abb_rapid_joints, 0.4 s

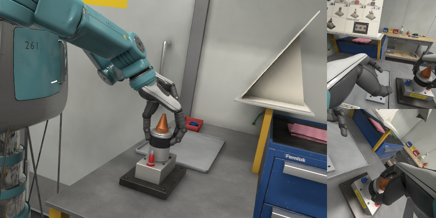R joints 93 27 -105 102 47 -62 77, 519 -59 115, 0 0 -100, 97 24 -1, 44, tips 15 17 124, 24 76 125, 6 76 125. L joints 26 40 -38 129 18 -65 95, 474 106 152, 26 -68 -69, -93 -36 0, 33, tips 15 -14 125, 15 -79 126, 6 -43 74. Torso joints 366. Base. Camera 662 -709 347, -21 95 -23, 96 25 14
T_ROB_R: MoveAbsJ [92.7,26.6,-105.2,102.0,47.5,-61.6,76.9], vmax, fine, tool0;
T_ROB_R: g_MoveTo 43.8;
T_ROB_R: Set_thumb [14.7,17.1,124.3];
T_ROB_R: Set_index [24.0,76.0,125.3];
T_ROB_R: Set_middle [5.8,75.7,125.2];
T_ROB_L: MoveAbsJ [26.1,39.5,-38.2,128.7,17.8,-64.8,94.8], vmax, fine, tool0;
T_ROB_L: g_MoveTo 32.5;
T_ROB_L: Set_thumb [14.7,-13.7,124.5];
T_ROB_L: Set_index [14.6,-79.1,125.5];
T_ROB_L: Set_middle [6.4,-43.3,73.9];
Set_torso [365.7];
Set_base [0.0,0.0,0.0];

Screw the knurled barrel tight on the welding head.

T_ROB_R: MoveAbsJ [88.5,11.7,-100.0,89.8,50.4,-95.2,116.4], vmax, fine, tool0;
T_ROB_R: g_MoveTo 29.2;
T_ROB_R: Set_thumb [17.9,49.1,115.3];
T_ROB_R: Set_index [22.1,58.6,121.6];
T_ROB_R: Set_middle [5.4,59.4,120.3];
T_ROB_L: MoveAbsJ [26.1,39.5,-38.2,128.5,17.7,-64.7,94.8], vmax, fine, tool0;
T_ROB_L: Set_thumb [14.9,-13.5,124.5];
T_ROB_L: Set_index [14.6,-79.0,125.6];
T_ROB_L: Set_middle [6.2,-43.4,73.6];
Set_base [0.1,0.1,0.0];
